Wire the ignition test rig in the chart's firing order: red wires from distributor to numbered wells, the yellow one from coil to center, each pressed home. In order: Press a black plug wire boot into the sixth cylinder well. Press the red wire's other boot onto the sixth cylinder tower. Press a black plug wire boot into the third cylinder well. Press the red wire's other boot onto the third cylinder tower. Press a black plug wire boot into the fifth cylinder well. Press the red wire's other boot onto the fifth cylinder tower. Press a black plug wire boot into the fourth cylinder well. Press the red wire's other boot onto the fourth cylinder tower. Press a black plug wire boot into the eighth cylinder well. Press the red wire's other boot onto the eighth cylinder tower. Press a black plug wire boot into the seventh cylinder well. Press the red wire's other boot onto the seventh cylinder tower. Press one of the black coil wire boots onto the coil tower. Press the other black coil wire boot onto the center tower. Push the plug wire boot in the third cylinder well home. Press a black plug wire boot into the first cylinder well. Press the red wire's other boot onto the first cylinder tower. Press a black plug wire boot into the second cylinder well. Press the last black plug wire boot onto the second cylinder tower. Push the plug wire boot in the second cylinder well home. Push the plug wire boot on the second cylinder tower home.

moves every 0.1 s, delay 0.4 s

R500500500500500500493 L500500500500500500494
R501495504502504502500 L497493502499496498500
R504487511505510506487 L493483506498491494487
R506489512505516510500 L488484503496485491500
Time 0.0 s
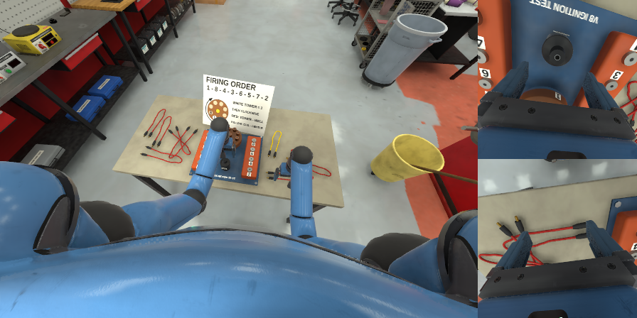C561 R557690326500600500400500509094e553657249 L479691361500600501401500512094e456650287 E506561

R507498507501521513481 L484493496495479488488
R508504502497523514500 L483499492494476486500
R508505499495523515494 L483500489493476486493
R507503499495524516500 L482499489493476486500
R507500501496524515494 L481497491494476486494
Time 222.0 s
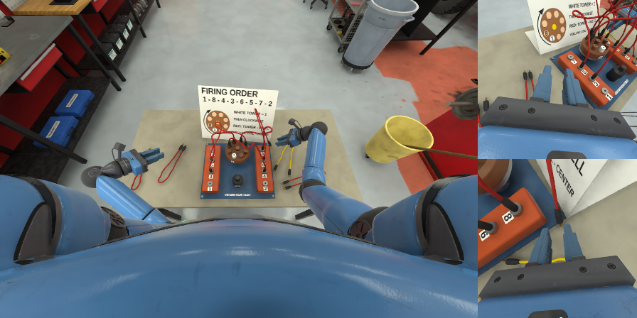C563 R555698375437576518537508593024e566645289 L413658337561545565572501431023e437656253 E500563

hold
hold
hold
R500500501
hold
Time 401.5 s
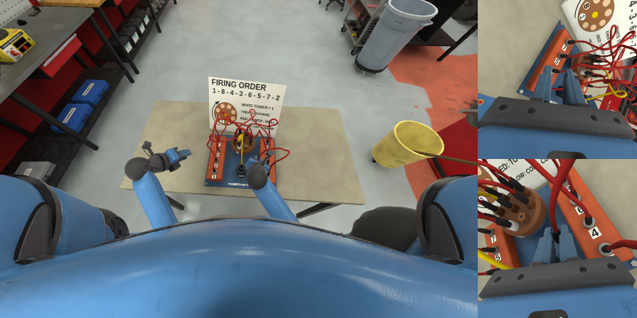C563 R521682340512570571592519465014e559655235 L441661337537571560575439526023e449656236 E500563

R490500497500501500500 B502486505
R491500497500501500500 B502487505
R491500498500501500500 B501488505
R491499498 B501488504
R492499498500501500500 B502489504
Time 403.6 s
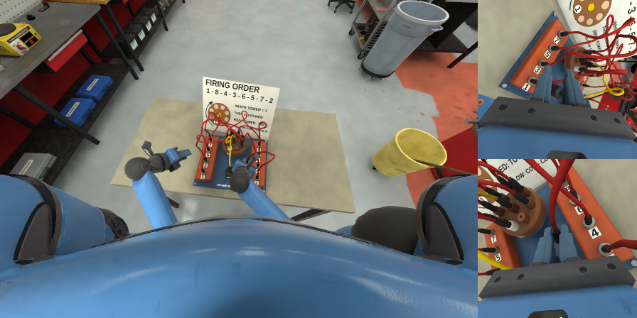C563 R508682336516570570590519460014e556656242 L441661337537571560575439526023e450656235 E500563

R486486523508479493500
R484491526508479493500
R484497526507479493500
R485502525507481494500
R488505521505486496500
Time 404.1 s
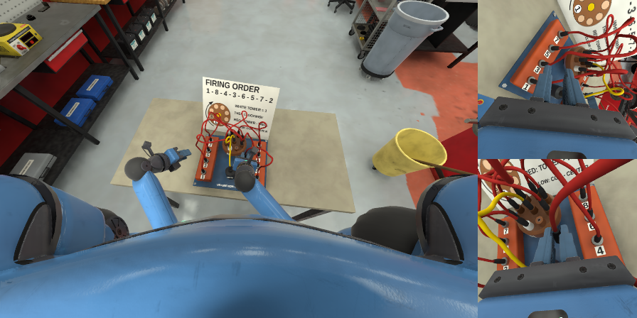C563 R505674342502562579598513488014e558656240 L441661337537571560575439526023e449656236 E500563

R491506515503491497500
R494506510
R496507506
R498505502500500500500
hold
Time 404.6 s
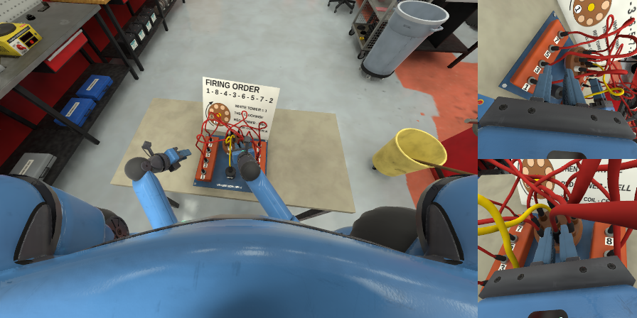C563 R498673355480553582597500524014e554656243 L441661337537571560575439526023e450656235 E500563

hold
hold
hold
hold
hold
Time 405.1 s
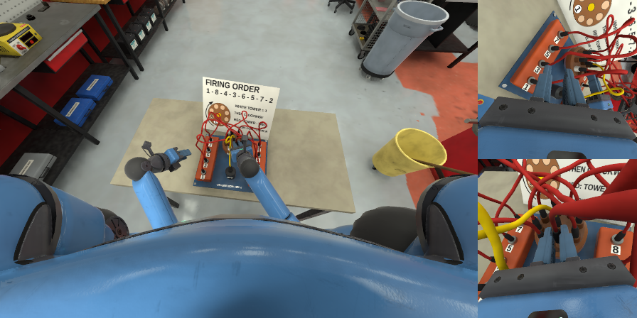C563 R496676359477552582596499527014e553656246 L441661337537571560575439526023e449656235 E500563

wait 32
R500505501
R500510502
R499508500
R499503497
R501502498
R503502499
R502502501
R499503503
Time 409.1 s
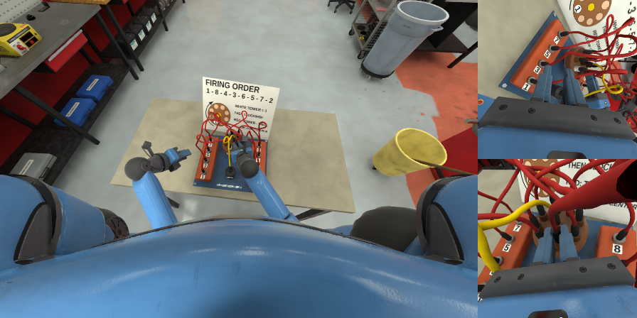C563 R496679359478552583596498527014e553656246 L441661337537571560575439526023e449656236 E500563

R499505502
R500507500
R500507500
hold
hold
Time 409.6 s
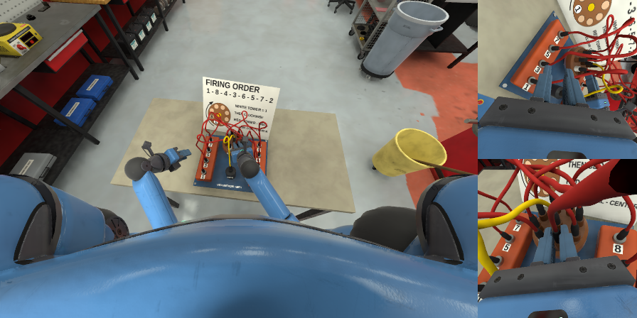C563 R496679360477552582596499527014e553656246 L441661337537571561575439526023e450656236 E500563

R500504500
R500505500
R500507500
R500510500
R500513500
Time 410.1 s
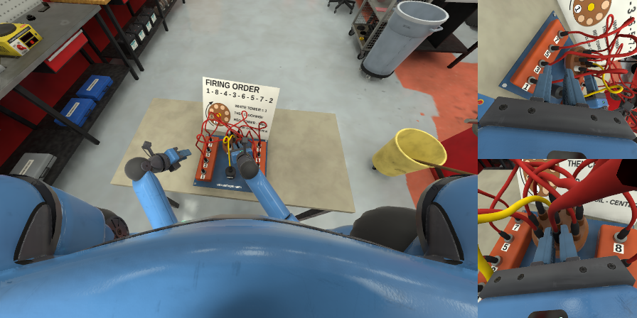C563 R496680359477551583596498527014e553656246 L441661337537571560575439526023e450656236 E500563

R500514500
R501511500
hold
hold
R501505500
R501500500
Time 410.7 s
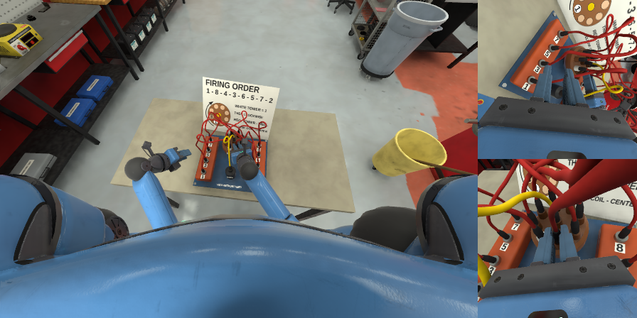C563 R496681360477550584596498527014e553656246 L441661337537571561575439526023e449656236 E500563

R500499500
R500499500499500500515
R500499500500500500509
hold
hold
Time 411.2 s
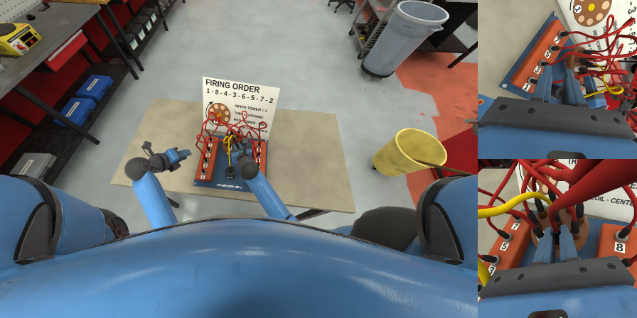C563 R496681359477552583596499527014e553656245 L441661337537571560575439527023e450655235 E500563

R501499498
R502493491
R504487484
R506485480
R506485480
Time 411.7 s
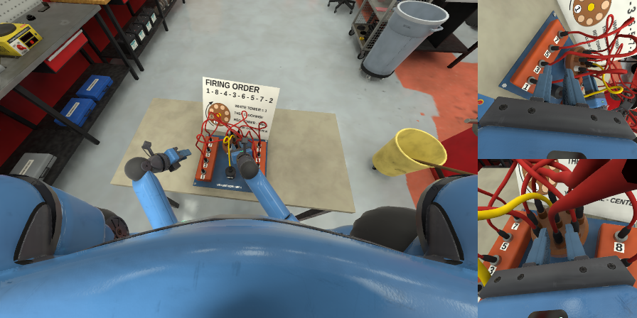C563 R496681359477552582596499527024e553656245 L441661337537571560575439526023e449656236 E500563

R503491488
hold
hold
hold
hold
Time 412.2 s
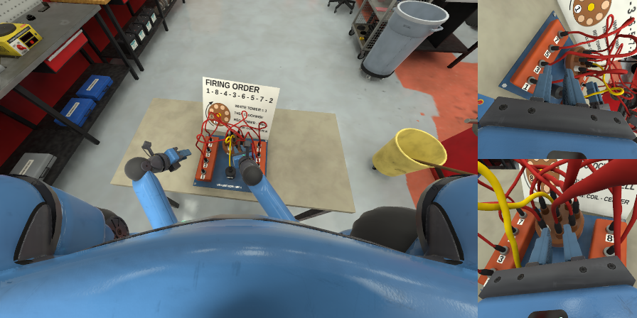C563 R498674350477552582596499527023e557656240 L441661337537571560575439526023e449656236 E500563

hold
R501499500
hold
hold
hold
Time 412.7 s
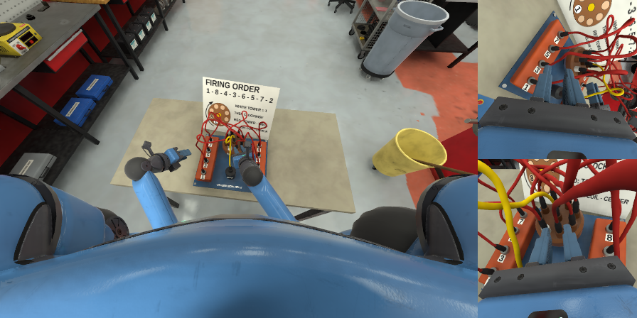C563 R498674350477552582596499527023e558656239 L441661337537571560575439526023e450656235 E500563

B496500500
B486501500
B472503500
B459504500
B449505500
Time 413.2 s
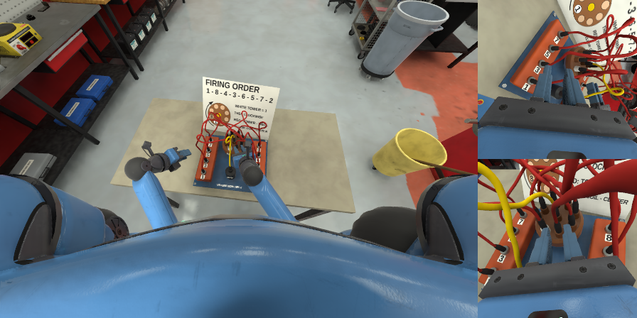C563 R498674350477552582596499527023e557656239 L441661337537571560575439526023e450656235 E500563

B443505500
B443505500
B447505501
B455504500
B466503499
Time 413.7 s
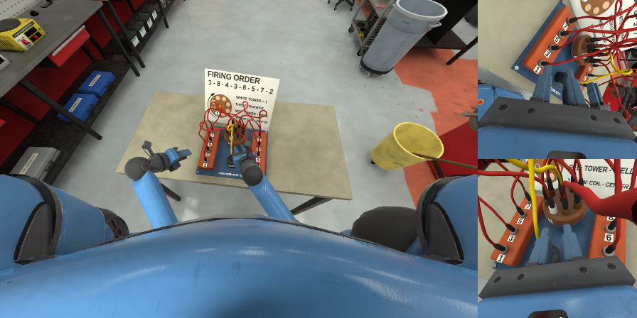C563 R498674350477552582596499528023e558656241 L441661337537571560575439527023e450656238 E500563

R499494484501502499500 B516499500
R493495474499501500500
R485501473
hold
hold
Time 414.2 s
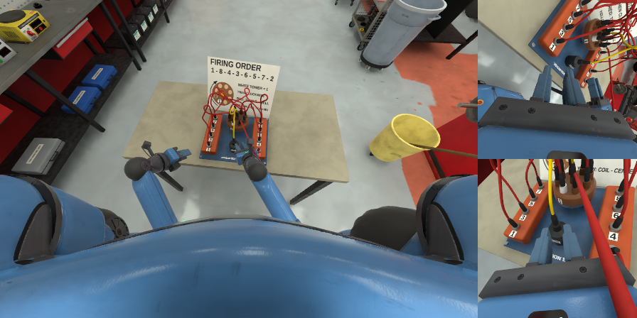C564 R501677355471547583595500533023e556656234 L441662335537572560575439527023e450655230 E500563

hold
hold
R497496490
hold
hold
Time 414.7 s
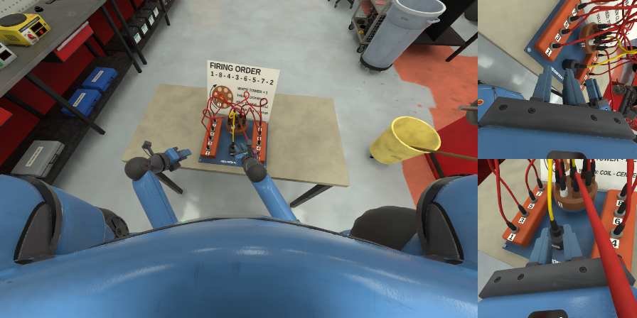C564 R498677354470549582594500535023e556656238 L441661337537571560575439527023e449655234 E500563

R501497496501500499500
hold
hold
hold
hold
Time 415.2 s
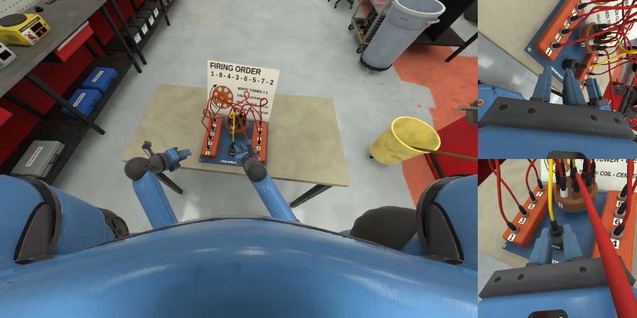C564 R498677354470548582594499535023e556656237 L441661336537571560575439527023e449655233 E500563

R498497492498501503500
hold
R495499493498502502500
R489503496
R483505497
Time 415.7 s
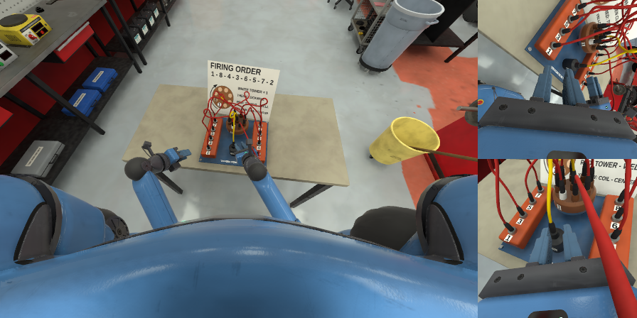C563 R499677356470547583593497536023e556656238 L441661337537571560575439527023e450655234 E500563

R480505499
R477504501500500499500
R474503501500498499500
R473503500500497499500
R473502499500496500500
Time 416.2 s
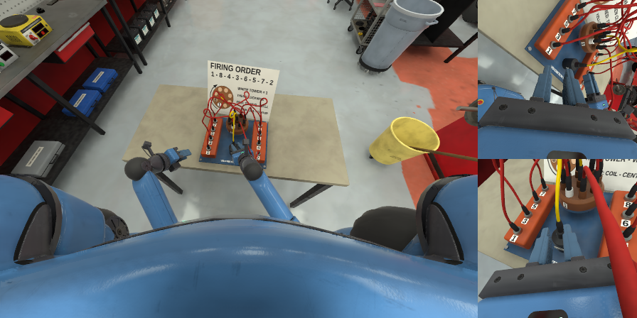C563 R494679357469548582593500535023e554656242 L441661337537571560575439527023e449656235 E500563

R475501499500497500500
R478501498500497500500
R484501498
hold
hold
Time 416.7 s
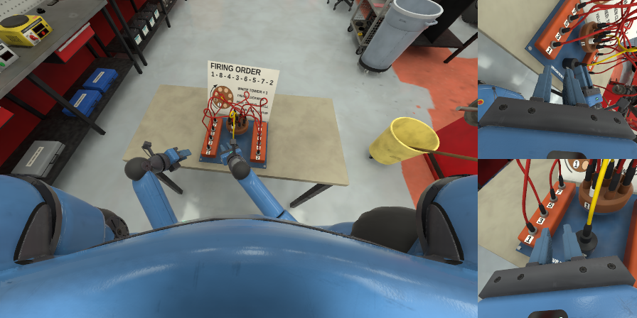C563 R479681358464548580591499541023e550656249 L441661337537571560575439526023e450656236 E500563

hold
hold
hold
R504495491501504500500
R511489482502509501500
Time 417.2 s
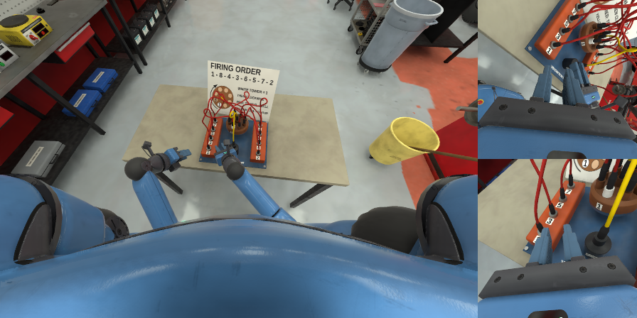C563 R474681357463548579590499543023e548656252 L441661337537571560575439526023e450656235 E500563

R520484477502513501500
R528481475503515501534 L500499499500500500534
R533479477503516501500
R536479480502516501540 L500500500500500500540
R536482483502515501540 L500500500500500500540
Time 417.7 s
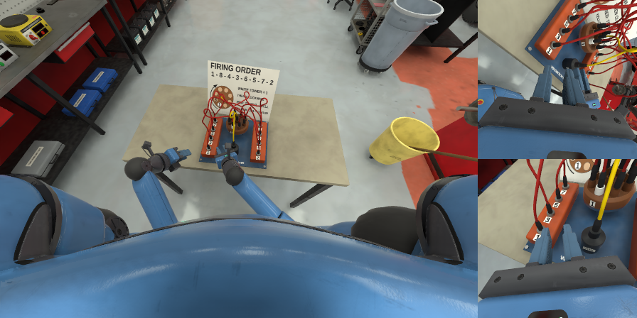C563 R477678352470546583594499534023e550656248 L441661337537571560575439526023e450656235 E500563

R535485485503515501540 L500500500500500500540
R531488489503513500540 L500500500500500500540
R525492491502511500537 L500499500500500500540
R518496494501508500500 L500499500500500500533
R511499497501505500500
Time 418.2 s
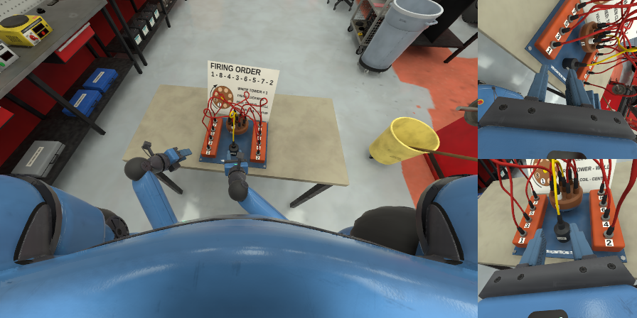C563 R495668340494542591600501506050e560656240 L441661337537571560575439526040e449656236 E500563

hold
R501500500500501500500
hold
hold
hold
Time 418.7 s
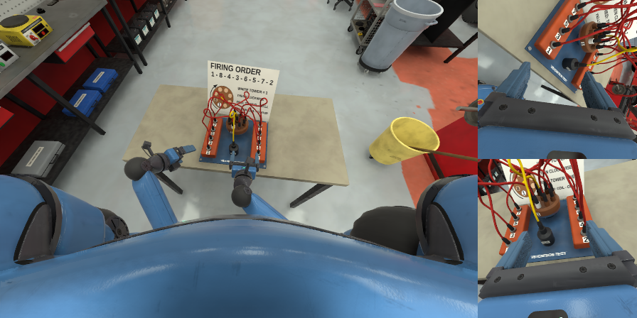C563 R506665337508539592600501491094e564655237 L441661337537571560575439526094e449656236 E500563

hold
R509508499499499500463
R519518499499499499460
R525525500499498499460
R528529501499497500460
R527530506499498500460
R523529512499498499460
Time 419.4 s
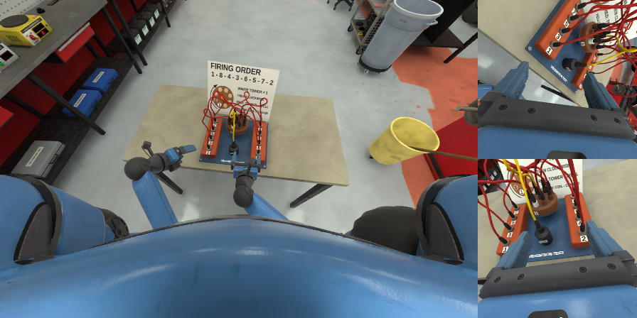C563 R509668336508540591600501491094e566655236 L441661337537571560575439526094e450656236 E500563

R517523517499498499467
R511517518499498499500
R505511514
R502507508
R501504503
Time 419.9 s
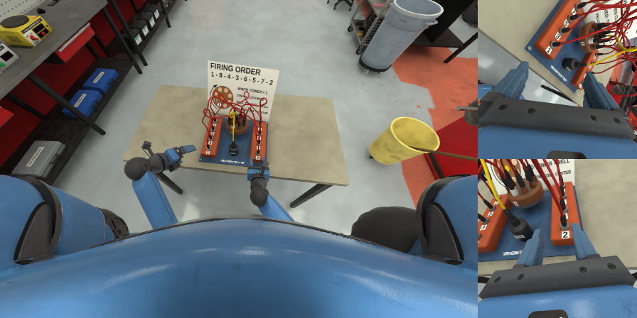C563 R522683340505542591600499495041e569652226 L440661337537571560575439526094e449656236 E500563

hold
hold
R500499500
R500500502 L500500500
R501506511
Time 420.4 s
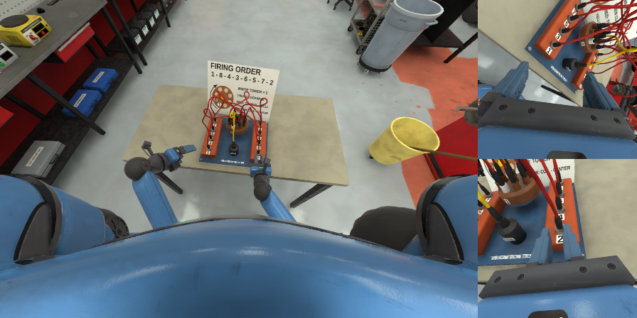C563 R525688346504542591600499497022e565653226 L441661337537571560575439526094e449656236 E500563

R502511520
R502510520
R501507514
R501505511
R502504510
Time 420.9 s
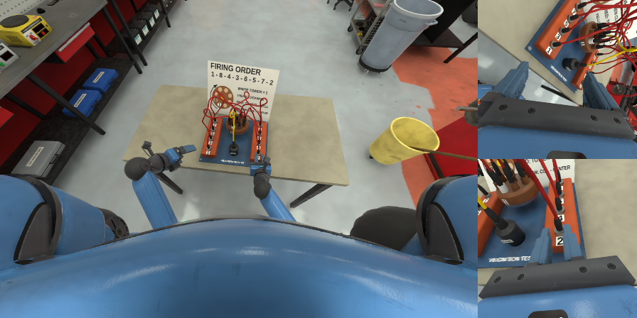C563 R525690349504542591600499497022e563654228 L441661337537571560575439526094e449656236 E500563

R502503505
hold
R500500500
R500500500500500500478
hold
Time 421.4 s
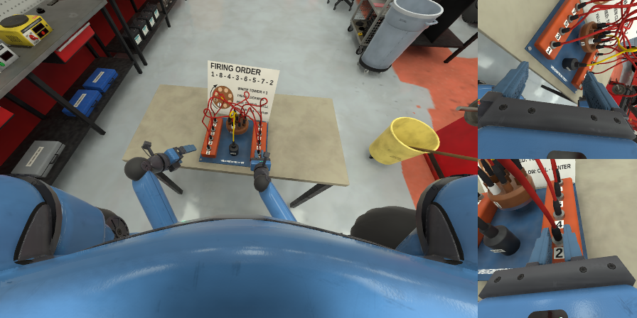C563 R526694356504542591600499497022e558655233 L441661337537571560575439526094e450656236 E500563

hold
hold
hold
hold
hold
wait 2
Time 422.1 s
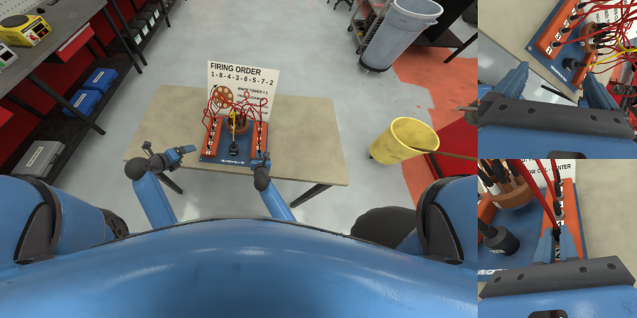C563 R526694356504542591600499497014e558655234 L441661337537571560575439526094e450656236 E500563

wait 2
R500503500
R500505500
R500508500
R500510500
R500509500
hold
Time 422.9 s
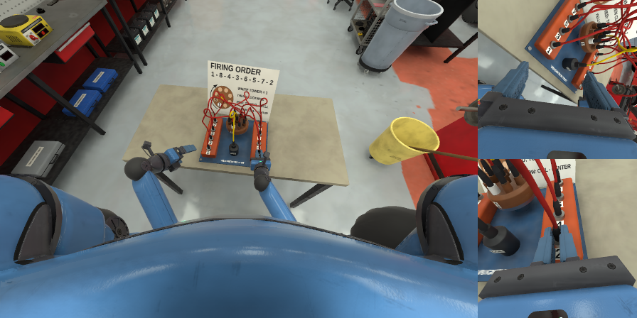C563 R526694357504542591600499497014e558655234 L441661337537571560575439526094e450656236 E500563

hold
R500503500
R500499499
R499498499
R499498499499500500514
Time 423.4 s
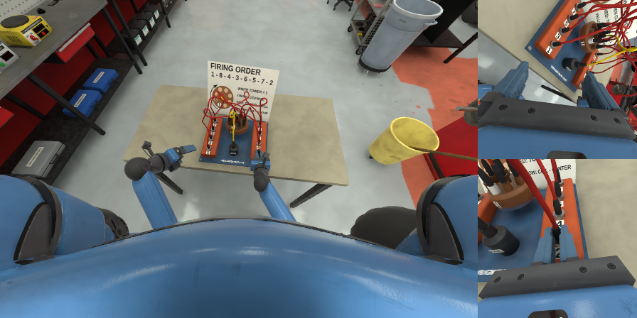C563 R526695357504540591600499497014e558655234 L441661337537571560575439526094e450656236 E500563

R499498499500500500509
hold
hold
hold
hold
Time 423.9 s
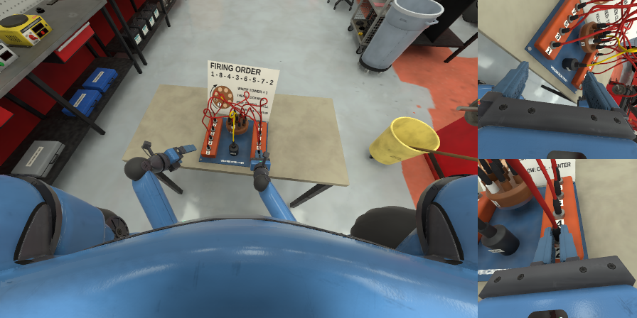C563 R526694356504543590600498496014e558655233 L441661337537571560575439526094e449656235 E500563

R500499498
R501494491
R501489483
R500487478
R500489479
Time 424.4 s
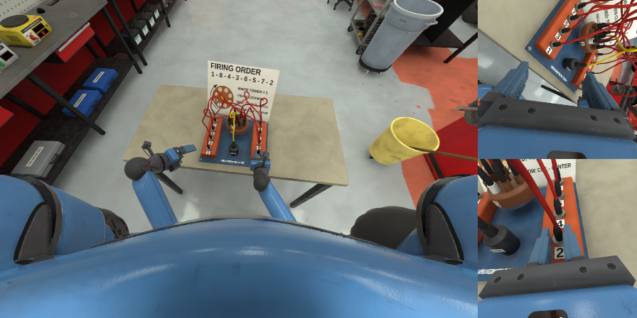C563 R526694356504542590600499496023e558655234 L441661337537571560575439526094e450656236 E500563

R500493488
R500498496
hold
hold
hold
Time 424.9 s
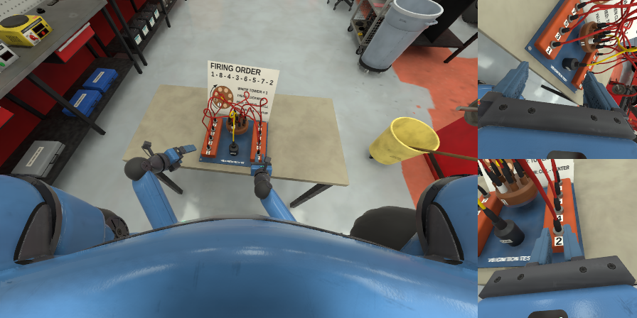C563 R526689347504543590600499496023e563654227 L441661337537571560575439526094e449656236 E500563

hold
R489494499
R477489500
R468486504
R465484508500502500500
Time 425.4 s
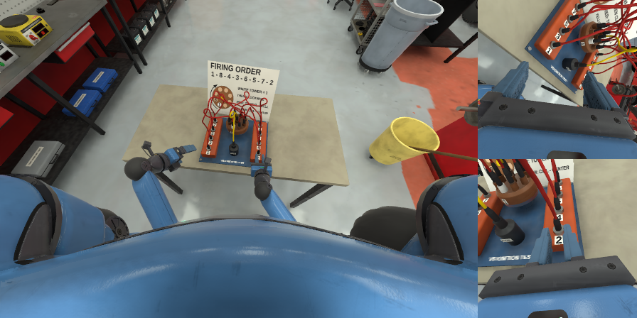C563 R526689346504543590600499496023e564653226 L441661337537571560575439526094e450656235 E500563

R464483515
R467483523500502500500
R476487531499501500500
R484491537498500500500
R493494539
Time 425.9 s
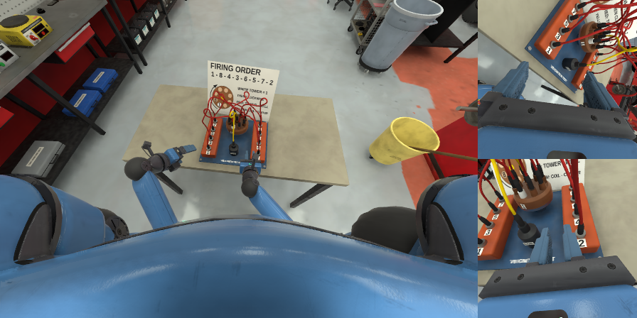C563 R511682349506542591600499495023e561655235 L441661337537571560575439526094e449656236 E500563

R499496539
R503499536499498501500
R504500532498496501500
R503502527498493500500
R502503522499492500500
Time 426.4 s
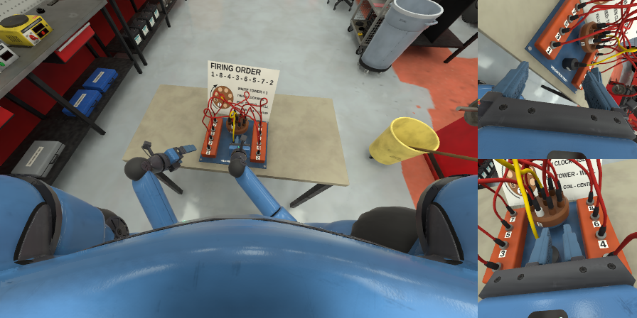C563 R501676368507544590600498493023e548656252 L441661337537571560575439526094e450656236 E500563

R501501512500495500500
R501500503
hold
hold
hold
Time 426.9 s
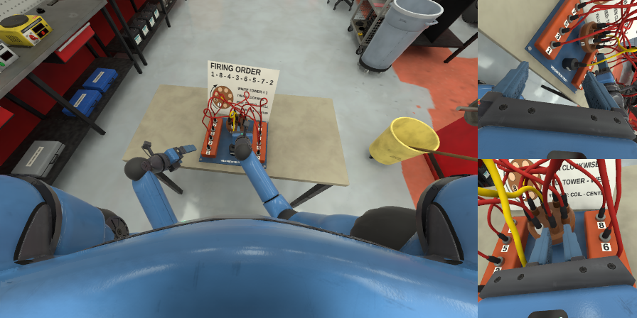C563 R503677383498546589600499503023e543655262 L441661337537571560575439526094e450656235 E500563

R500500500
R499501503500498500500
R498501509500494500500
R496502514499492500500
R495502515499492500500
R495503514499494500500
